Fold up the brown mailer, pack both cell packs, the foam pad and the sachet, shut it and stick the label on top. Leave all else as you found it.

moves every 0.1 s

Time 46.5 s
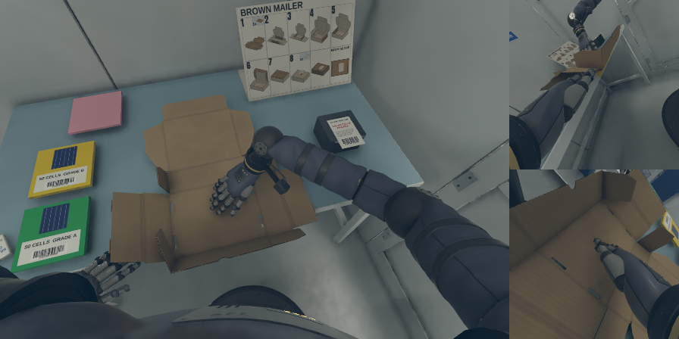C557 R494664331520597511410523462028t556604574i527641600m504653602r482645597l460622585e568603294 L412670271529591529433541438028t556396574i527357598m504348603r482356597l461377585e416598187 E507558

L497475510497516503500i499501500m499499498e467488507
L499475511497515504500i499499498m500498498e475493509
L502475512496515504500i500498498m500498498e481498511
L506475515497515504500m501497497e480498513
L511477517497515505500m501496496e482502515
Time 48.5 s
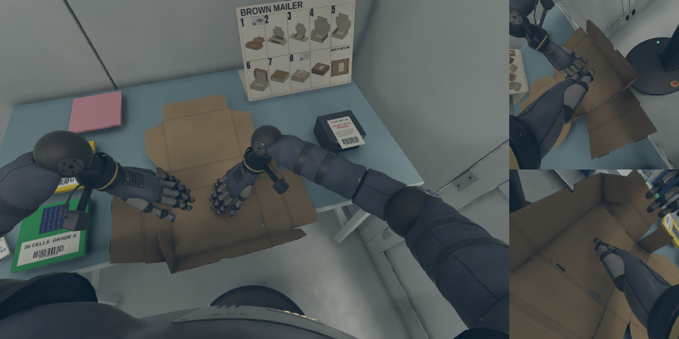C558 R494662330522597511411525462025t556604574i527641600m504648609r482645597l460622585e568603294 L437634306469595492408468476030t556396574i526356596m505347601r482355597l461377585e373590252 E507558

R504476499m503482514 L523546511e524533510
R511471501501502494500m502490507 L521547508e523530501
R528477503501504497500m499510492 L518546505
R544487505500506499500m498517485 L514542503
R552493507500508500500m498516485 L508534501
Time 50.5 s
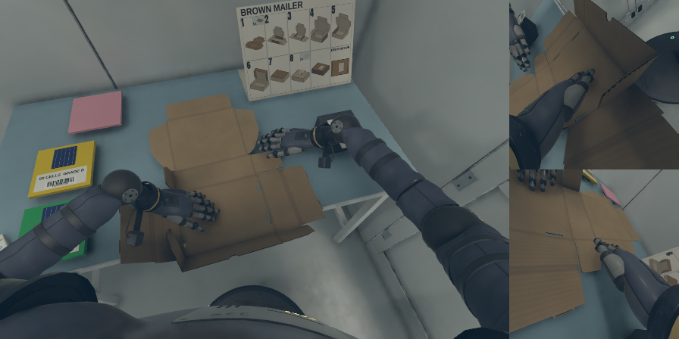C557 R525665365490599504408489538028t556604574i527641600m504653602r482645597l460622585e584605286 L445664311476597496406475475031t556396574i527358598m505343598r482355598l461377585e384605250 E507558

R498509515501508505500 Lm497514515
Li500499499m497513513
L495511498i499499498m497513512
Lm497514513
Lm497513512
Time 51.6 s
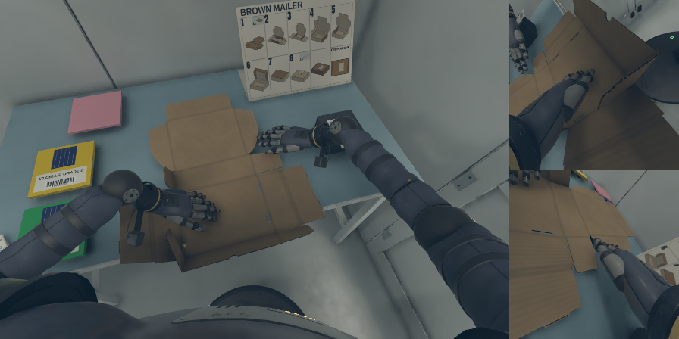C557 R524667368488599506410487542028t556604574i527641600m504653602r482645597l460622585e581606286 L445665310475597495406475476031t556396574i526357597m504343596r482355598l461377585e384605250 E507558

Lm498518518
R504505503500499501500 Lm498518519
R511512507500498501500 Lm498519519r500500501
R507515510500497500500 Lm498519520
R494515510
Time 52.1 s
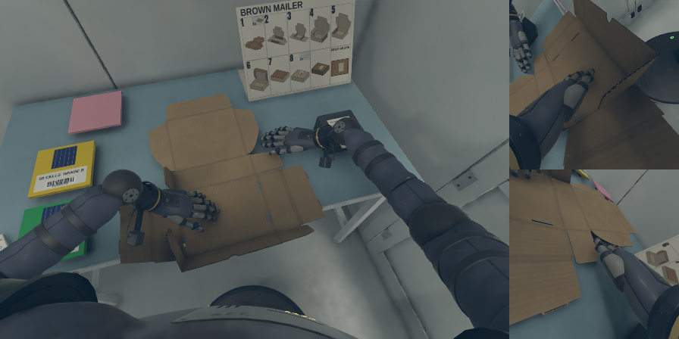C557 R526670370487599505409486540028t556604574i527641600m504653602r482645597l460622585e578606289 L445664311475597496406475475031t556396574i526357597m504344598r482355597l461377585e384605250 E507558

R483510510 Lm498519519
R478504510 Lm498521520
R482493508 Lm498522521
R489481504 Lm499523521
R496473499e519496497 Lm499524522
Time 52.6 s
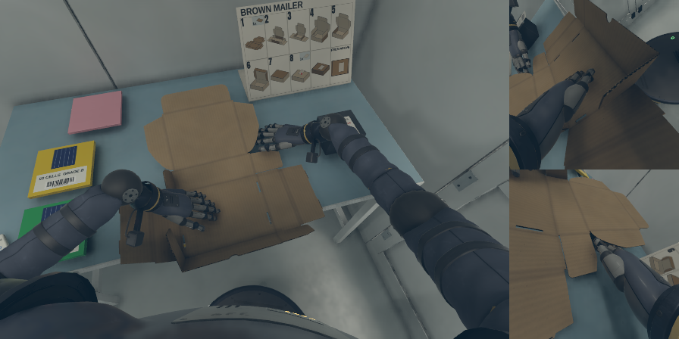C557 R518669373487599505409486539028t556604574i527641600m504653603r482645597l460622585e572604292 L446664311476597496406476475030t556396574i526357597m504344599r482355598l461377585e384605250 E507558

R500472494m500501499e524496495
R506476492499499500500 Lm498524522
R512481494499498499500i500503496
R522490499498495497500 Lm498524521
R531498505498492495500i500504495
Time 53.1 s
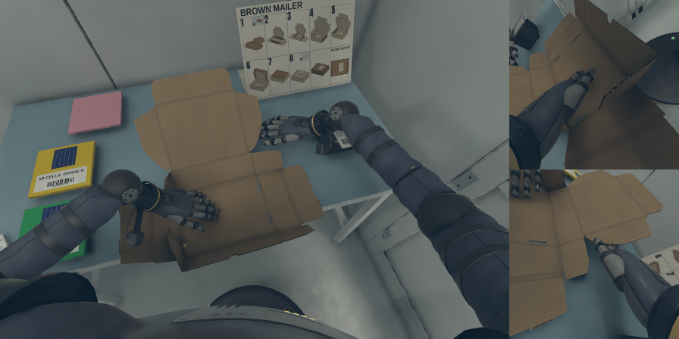C557 R523658370489599504408488536028t556604574i526640601m504654602r482645597l460622585e582601291 L446664311476597496406476475030t556396574i526357597m504345601r482355598l461377585e384605250 E507558

R533503509497490493500 Lm499525521
R527503511497488491500i500503496 Lm499525520
R520501511498486489500
R517500512498485489500 Lm499523519
R516500512498486488500 Lm499524520
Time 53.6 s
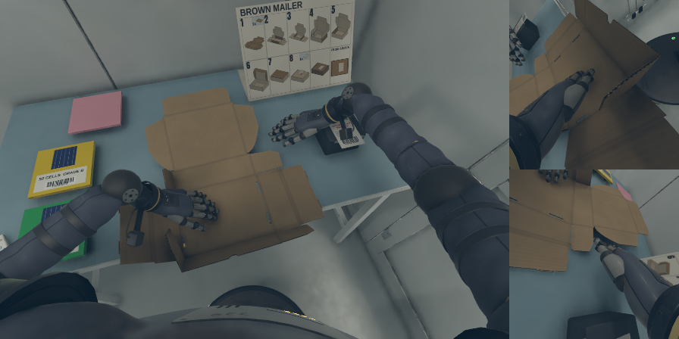C557 R538658375505600500401505514029t556604574i526641600m504654602r482645597l460622585e577592300 L446664311476597496406476475030t556396574i526357597m504346601r482355598l461377585e383605250 E507558

R516501512498486488500
R513500509498489491500
R506500504499495496500
hold
hold
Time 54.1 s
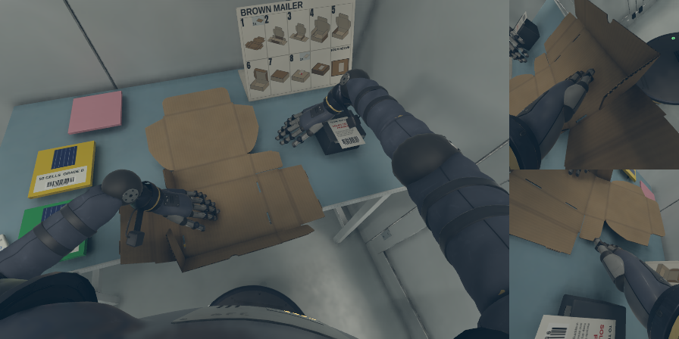C557 R544658377517599500401517499029t556604574i526641600m504654602r482645597l460622585e567583308 L446664311476597496406476475030t556396574i526357597m504346601r482355598l461377585e384605250 E507558

R500503501501500500500
R505517500505498504500 Lm499525521
R509530498509496508500
R506529496507496507500
R497518496504498503500 Lm499526522
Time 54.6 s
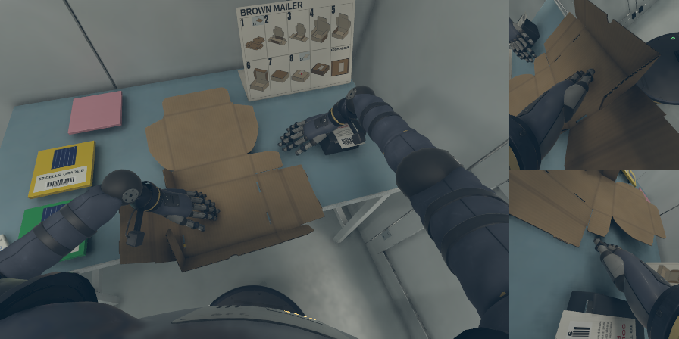C557 R546667377509599509401509496029t556604574i526641600m504654602r482645597l460622585e569589304 L446664311476597496406476475030t556396574i526357597m504346601r482355598l461377585e383605250 E507558

R486508496
R482503494500500500500
R481499492499499499500
R484496491499498498500 Lm499526522
R487487491498495495500
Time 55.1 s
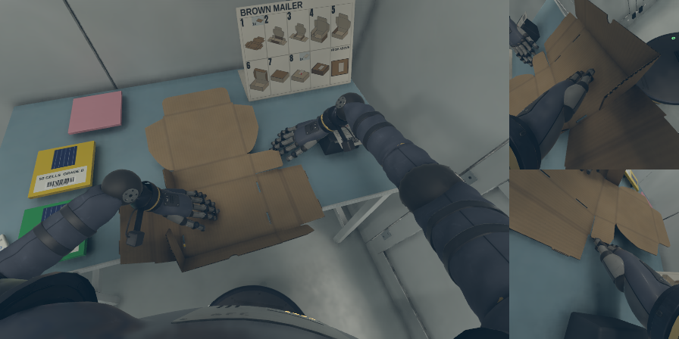C557 R538668373509599511401510494028t556604574i526641601m504654601r482645597l460622585e573594300 L446664311476597496406476475030t556396574i526357597m505346601r482355598l461377585e383605250 E507558

R489478490496493492500i501503496e510492503 Lm498527521
R486472490496491490500i502504495 Lm498526521
R484472489496491489500
R483473487497492490500i501504495
R483475484497494493500
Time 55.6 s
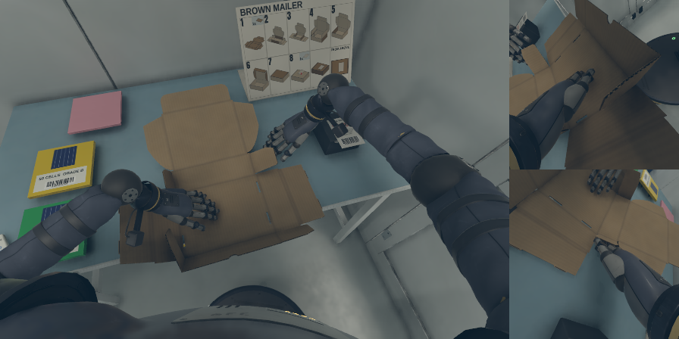C557 R532654366525596508406526479029t556604574i527642599m504653602r482645597l460622585e576589302 L446664311477597496406476475029t556396574i526357597m504347602r482355598l461377585e383605250 E507558

R484481478498497496500i500501498m501500500
R484486475i500501498
R481496474
R475503476
R472510481m501502498
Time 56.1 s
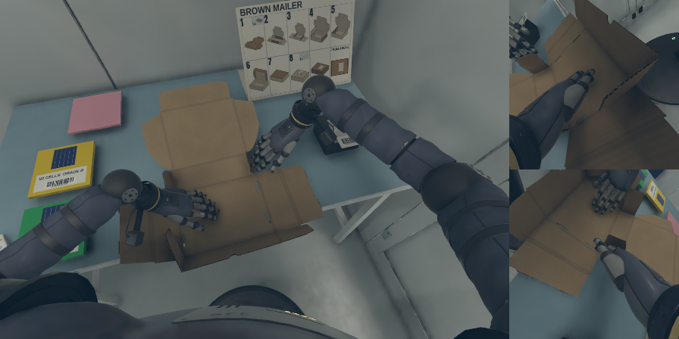C557 R523648354528596507407529477028t556604574i527641600m504652603r482645597l460622585e580592299 L446664311477597496406476475029t556396574i526357597m504347602r482355598l461377585e383605250 E507558

R471515486 Lm499526520
R472520490
R472523493m500501498
R475524499m500501498
R479523503m499500500
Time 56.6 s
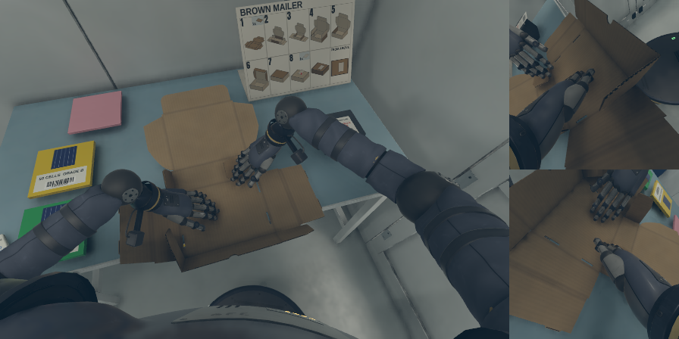C557 R508658347528596507407529476029t556604574i527641600m505654600r482645597l460622585e571597298 L446664311476597496406476475029t556396574i526357597m504347602r482355598l461377585e383605250 E507558

R487515503
R495507502m500499502
Rm500499501
Lm500526521
R501501499
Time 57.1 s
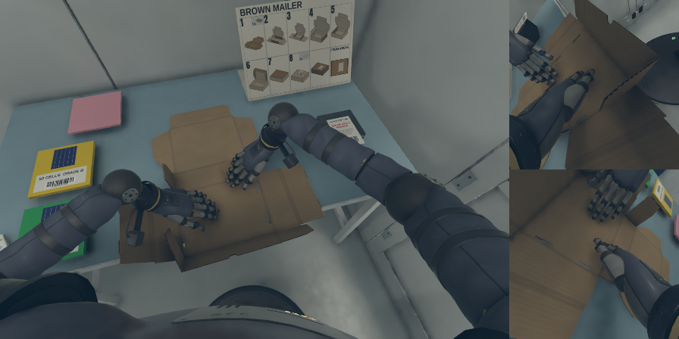C557 R504661348527596507407528477028t556604574i527641600m504653602r482645597l460622585e567598298 L446664311476597496406476475029t556396574i526357597m504347602r482355598l461377585e383605250 E507558

R510495488
R521489476e535500489 Lm499525521
R528485469
R529485468
R532489470 Lm499526522
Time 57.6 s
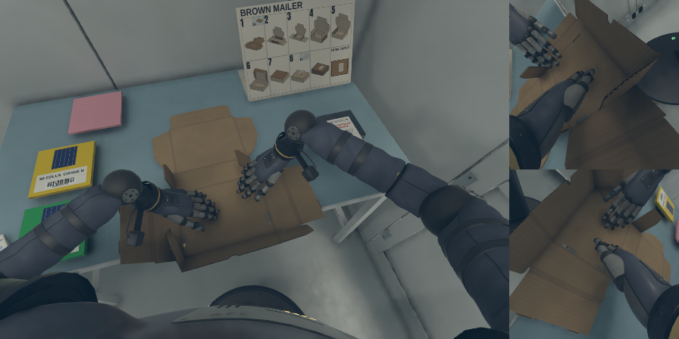C557 R515656335528596508407529477029t556604574i527641600m504653602r482645597l460622585e584599292 L446664311476597496406476475029t556396574i526357597m504346602r482355598l461377585e383605250 E507558

R537493473 Lm499526521
R544497478
R549500482 Lm499526521
R551501490
R552499497 Lm499526521
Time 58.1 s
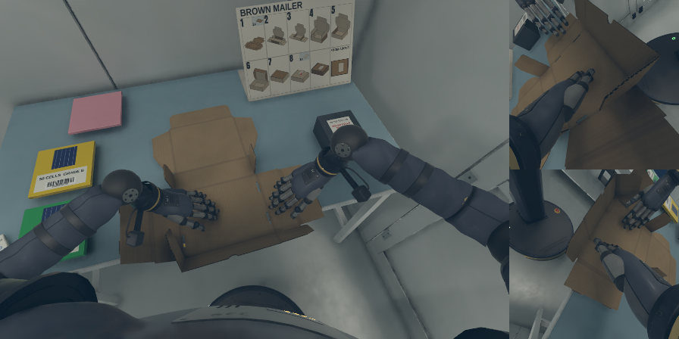C557 R536654324528596507407529476029t556604574i527641600m504653602r482645597l460622585e605596278 L446664311477597496406476475029t556396574i526357597m504347602r482355598l461377585e383605250 E507558

R552497501
R552497501
R549499497
R544501490
R532504476
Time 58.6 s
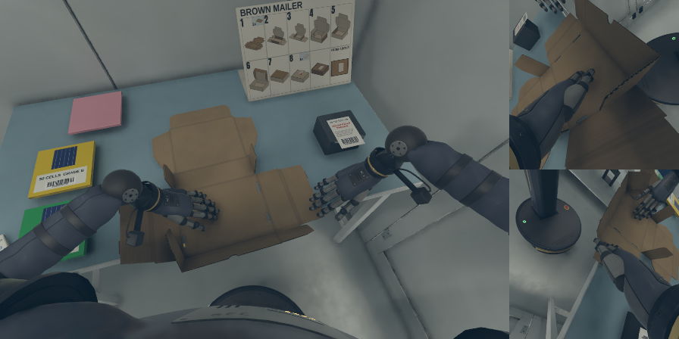C557 R563653322528596507407529476029t556604574i527641600m504653602r482645597l460622585e620588265 L446664311477597496406476475029t556396574i526357597m505347602r482355598l461377585e383605250 E507558

R520508463
R504512459 Lm498526520
R490515464
R473518473 Lm499525520
R461518483e490516506
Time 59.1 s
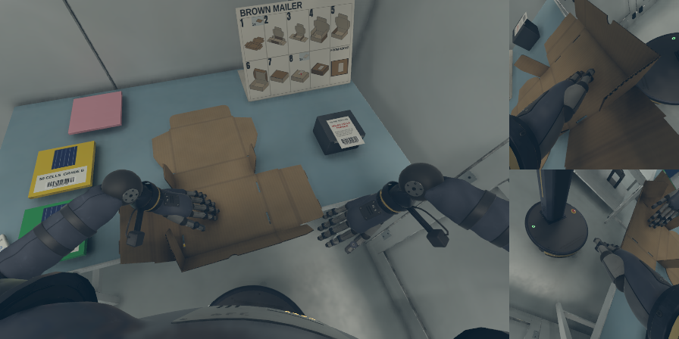C557 R566659303528596507407529476029t556604574i527641600m504653602r482645597l460622585e625586253 L446664311476597496406476475029t556396574i526357597m504347602r482355598l461377585e383605250 E507558

R462505498
R471490512
R477482521l500502499
R480481524l501505496
R481482526r499501499l502506495
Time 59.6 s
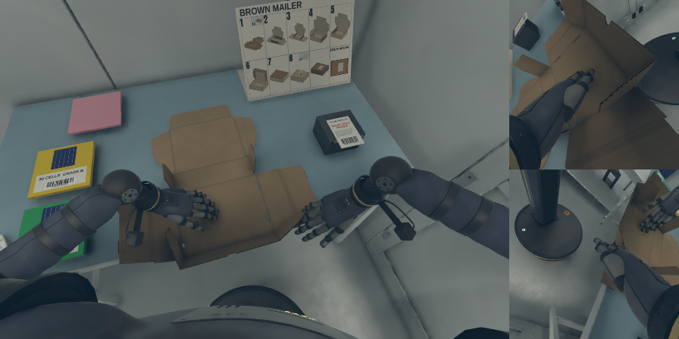C557 R552655308528596507407529478029t556604574i527641600m504653602r483644598l458619589e619591263 L446664311476597496406476475029t556396574i526357597m504347602r482355598l461377585e383605250 E507558

R481483527l503505495
R478486523r498501499l501503497 Lm499524520
R473489515l500500499
R469494509l499499501
R467498507 Lm499524520
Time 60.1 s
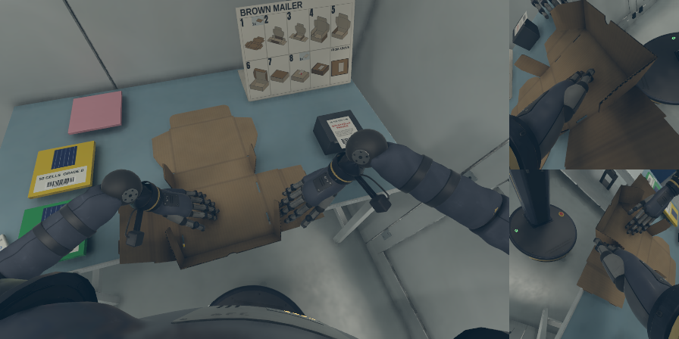C557 R541649316528596507407529476028t556604574i527641600m505653603r482645597l461623585e609594275 L446664311476597496406476475029t556396574i526357597m504347602r482355598l461377585e383605250 E507558

R467503504r501500500
R469506500
R474506490
R479506480
R484510474 Lm499525520
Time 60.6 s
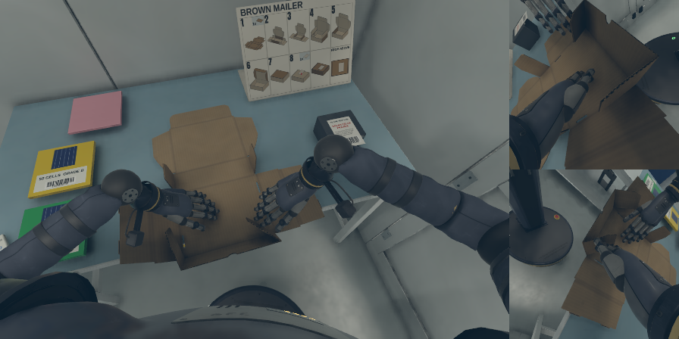C557 R525651313529596507407529476028t556604574i526641600m504653602r482645597l460623585e601600279 L446664311477597496406476475029t556396574i526357597m505346602r482355598l461377585e384605250 E507558

R487512477
R490501498i500503495
R491487521i501503495
R493480530499500503500i501503494
R496480525498501506500i501503496
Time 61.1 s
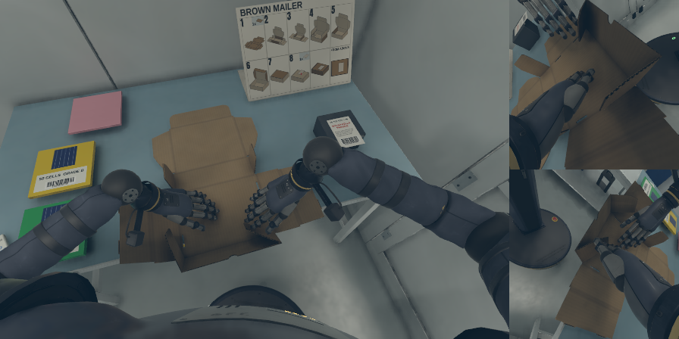C557 R520648314527596507407528476029t556604574i527642600m504653602r482645597l460623585e597600282 L446664311477597496406476475029t556396574i526357597m505347602r482355598l461377585e384605250 E507558

R501479515497504511500i500500499
R508479506497505515500
R522485500498507514500
R535493498498508510500i500501499 Lm499524520
R546501496498508507500i500504495 Lm499524520
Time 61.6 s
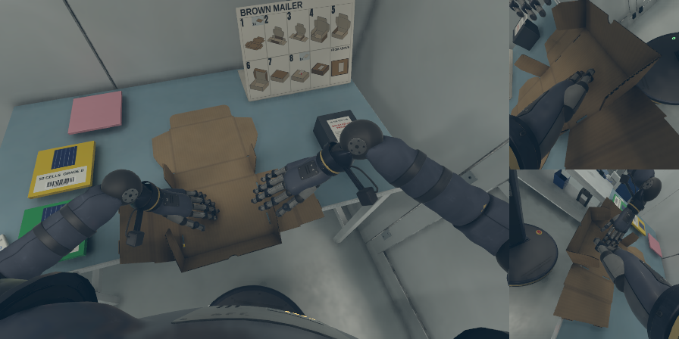C557 R527640317506600501401506486027t556604574i526639602m504653602r482645597l460623585e608597274 L446664311477597496406476475029t556396574i526357597m504347602r482355598l461377585e383605250 E507558

R550506494499509505500
R548513487500511506500
R539518482500511507500
R523514487500507504500i501503496
R508506496
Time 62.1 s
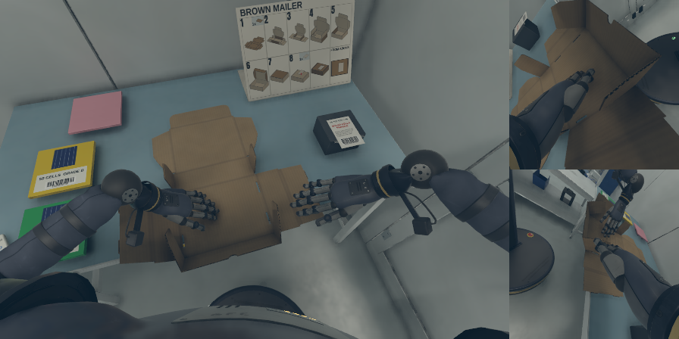C557 R548645310495600501400495502028t556604574i526640601m504653602r482645597l460623585e623590252 L446664311476597496406476475029t556396574i526357597m504347602r482355598l461377585e383605250 E507558

hold
hold
hold
hold
R511514487500506505500
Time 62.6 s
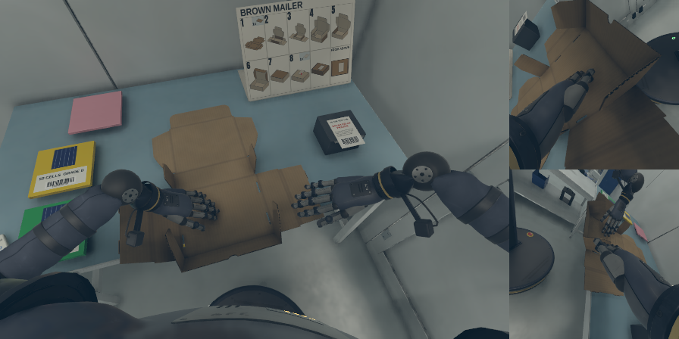C557 R549645310495600501400495502028t556604574i527640601m504653602r482645597l460623585e624590251 L446664311477597496406476475029t556396574i526357597m504346602r482355598l461377585e383605250 E507558

R521528474500511509500
R527534467501514510500
R524534470501514511500
R515534478502513512500
R505534487504513512500
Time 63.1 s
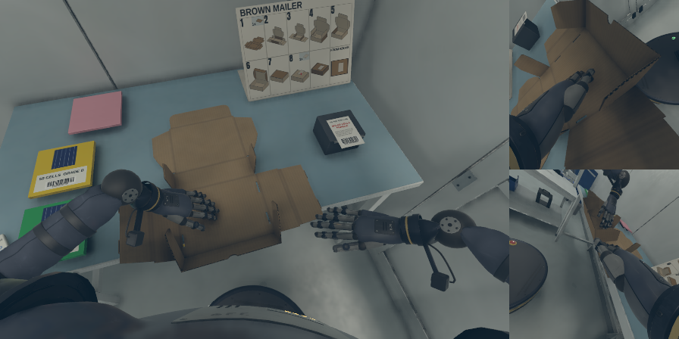C557 R559661296476597506406476525028t556604574i527640601m504653602r482645597l460623585e629584231 L446664311476597496406476475029t556396574i526357597m504347602r482355598l461377585e383605250 E507558

R499533492505513512500
R496533493505513512500
R495534494504511510500e475532476
R494535497503509508500e473532483
R493534502503505505500
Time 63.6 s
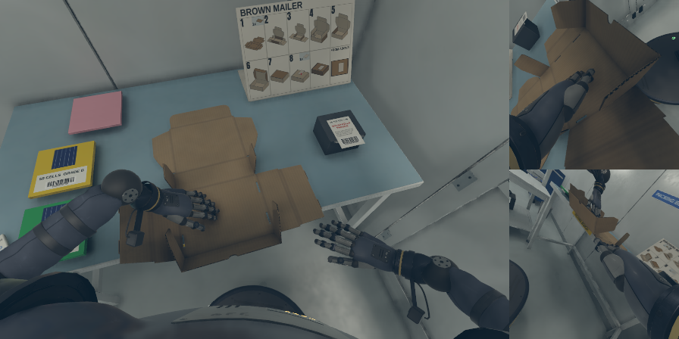C557 R557679292460589520420455541028t556604574i527640601m504653602r482645597l460623585e618599218 L446664311476597496406476475029t556396574i526357597m504346602r482355598l461377585e383605250 E507558

R491531505501503502500
R489519514
R488508521500500500500
R487502525
R488499524 Lm499525521
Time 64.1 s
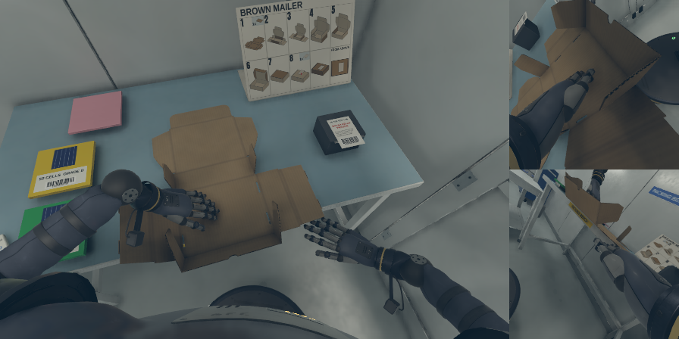C557 R551688300458588522423453542028t556604574i527640601m504653602r482645597l460623585e610609222 L446664311476597496406476475029t556396574i526357597m504347602r482355598l461377585e383605250 E507558

R493487517500498499500e507496515
R500476510500495499500r500500499e517485512
R503470510499490499500r498501499
R503470512499486498500r499500499
R503472514499484497500
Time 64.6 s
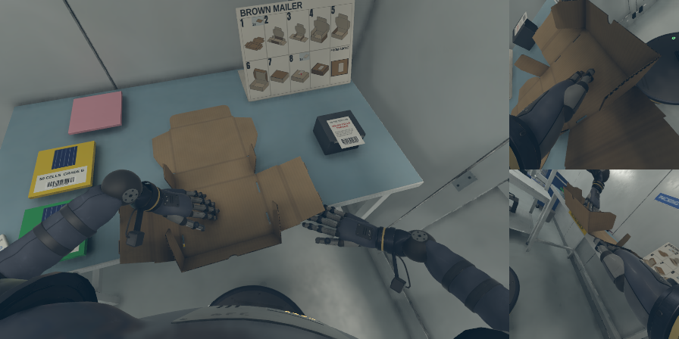C557 R551677306458589516416455531027t556604574i527640601m505652604r482645597l460623585e616603232 L446664311476597496406476475029t556396574i526357597m504347602r482355598l461377585e383605250 E507558

R502475513498484497500
R499476513498484496500m500504496 Lm499525520
R497476512499484495500m500504495
R494475511499484495500m500504495
R492474510499485495500
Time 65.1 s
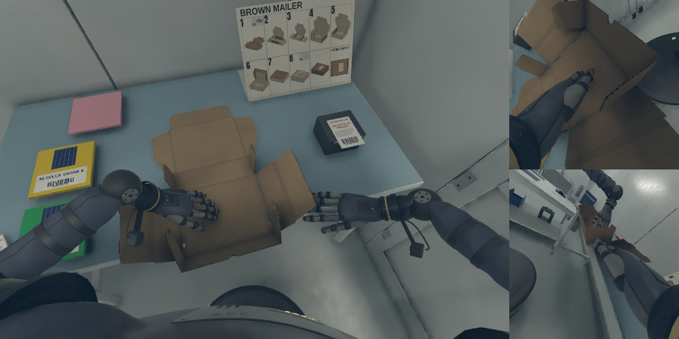C557 R550664311463593503407463506027t556604574i527640601m503651604r482644597l460623585e619598246 L446664311477597496406476475029t556396574i526357597m504347603r482355598l461377585e383605250 E507558

R487475510500485494500m501504495
R482477511500486494500m501504495 Lm499524519
R478477511500486495500e493497532
R478475511500487495500m501503497
R490465508501493493500 Lm499523519
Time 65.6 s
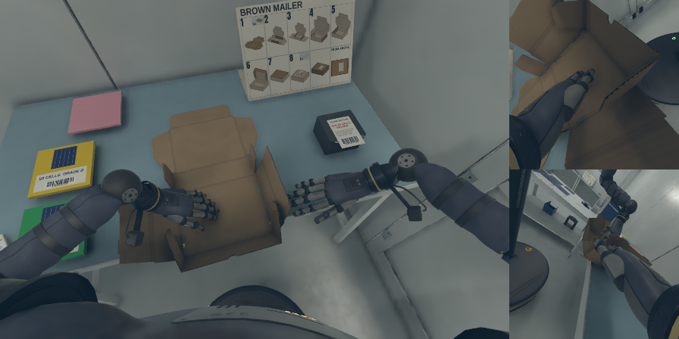C557 R542651316474596495405473482029t556604574i527640601m504654601r482645597l460623585e617596261 L446664311477597496406477475029t556396574i526357597m504347602r482355598l461377585e383605250 E507558

R501455505501500491500
R504456502501505491500
R497464499500508493500
R485477495500512495500m500499501
R474488491499516496500m499498502
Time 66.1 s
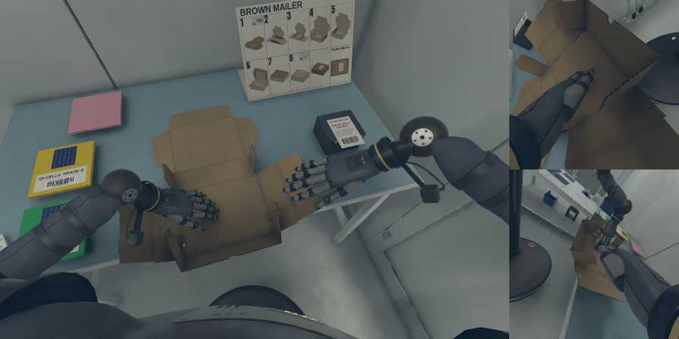C557 R541631315487599498401487491029t556604574i527641601m505655600r482645597l460623585e621587263 L446664311476597496406476475029t556396574i526357597m504347602r482355598l461377585e383605250 E507558

R470495488499518497500
R470496488499518497500m500499501
R470495488499518497500
R470495488499518498500
R470495489499518498500
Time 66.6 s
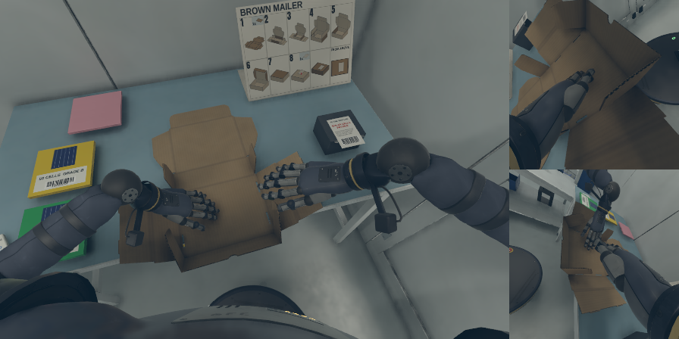C557 R525628308493600500403493524028t556604574i527641601m505654601r482645597l460623585e619590264 L446664311477597496406476475029t556396574i526357597m504347602r482355598l461377585e383605250 E507558

R469495489499518497500
R469495489499518497500
R469495489499519497500 Lm500523519
R470496489499519497500
R472496490499517497500
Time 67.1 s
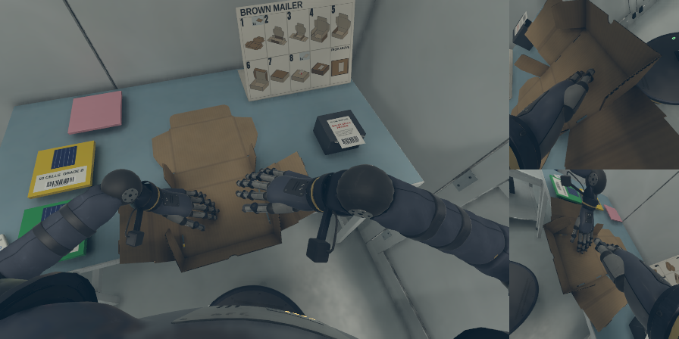C557 R510625301498600500416499555028t556604574i527641601m505653601r482645597l460623585e605603271 L446664311477597496406476475029t556396574i526357597m504347602r482355598l461377585e383605250 E507558

R482497494500510498500
hold
R499500502500501500500
R500501502 Lm499523520
hold
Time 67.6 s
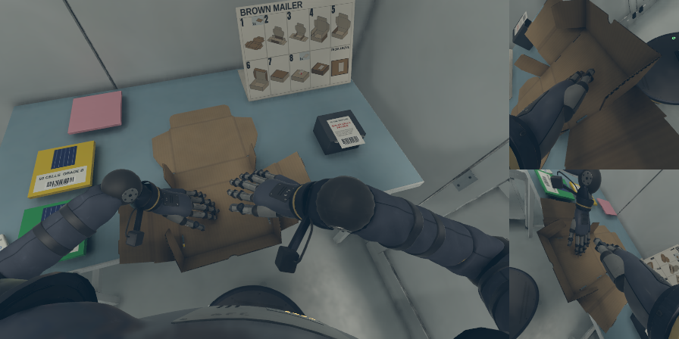C557 R505624300500600500422500563028t556604574i527641601m505653601r482645597l460623585e598607273 L446664311476597496406476475029t556396574i526357597m505347602r482355598l461377585e383605250 E507558

hold
Rt510492505i499498502m500498503r500500501
Rt522467521i497487512m499487512r501495506l501499501
Rt514438538i496474519m499473519r503485514l503495506 Lm499524520
Rt479416544i496474517m500464517r504477517l507489512
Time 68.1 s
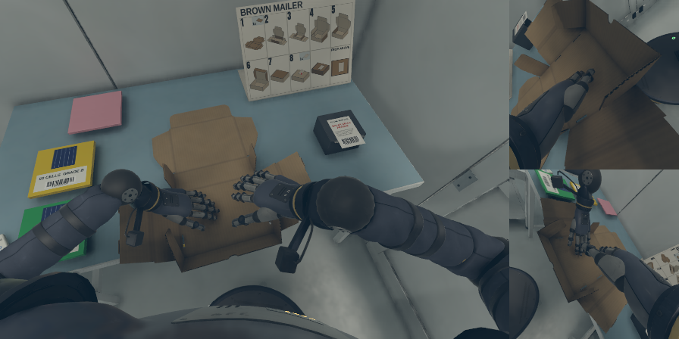C557 R505624299500600500422500563045t576573595i524626613m504639614r484638604l461621587e598607273 L446664311476597496406476475030t556396574i526357597m505346601r482355598l461377585e383605250 E507558

Rt441416529i497481510m500471511r504470517l509488512
Rt450445511i499490505m500482505l508488510 Lm499524520
Rt469472498m500491502r501487505
Rt488490497l502496503
R498502501500501500500
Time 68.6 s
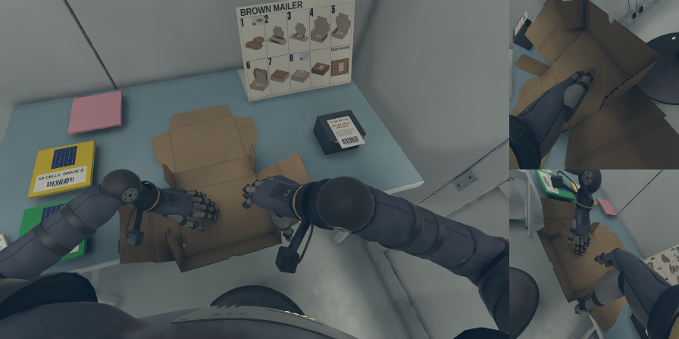C557 R506624299500600500422500563096t518489623i521604625m504607625r487607621l471605601e598607273 L446664311477597496406476475029t556396574i526357597m505346602r482355598l461377585e383605250 E507558

R487515497500507500500
R477529492499513500500
R479538490499512500500
R487541491500508500500
R495542494501504500500
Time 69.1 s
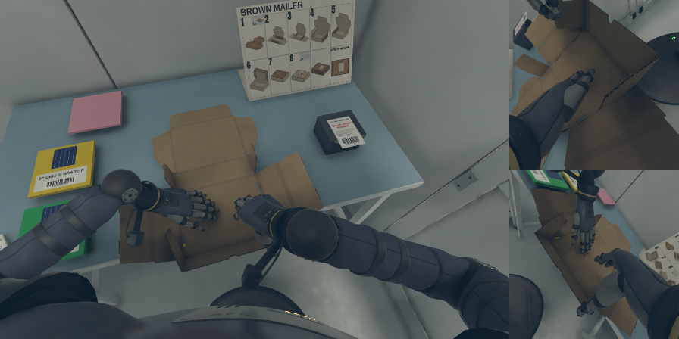C557 R498639295500600499433500574096t515488623i521604625m504607625r487607621l472605602e590616265 L446664311477597496406476475029t556396574i526357597m505346602r482355598l461377585e384605250 E507558

R499541496e506504482
R500539499e507501486
R499536503 Lm499524519
R497527510
R496518517
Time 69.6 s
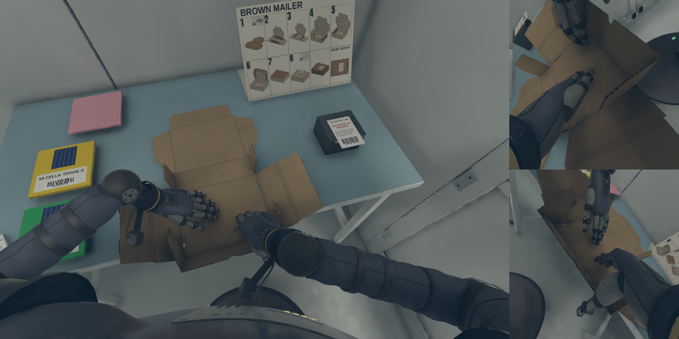C557 R497658295500600500434500575096t515488623i521604625m504607625r487607621l472605602e591618258 L446664311476597496406476475029t556396574i526357597m504347602r482355598l461377585e383605250 E507558

R494510523
R493506525
R493505524 Lm499524520
R494507521t499503501
R497511513
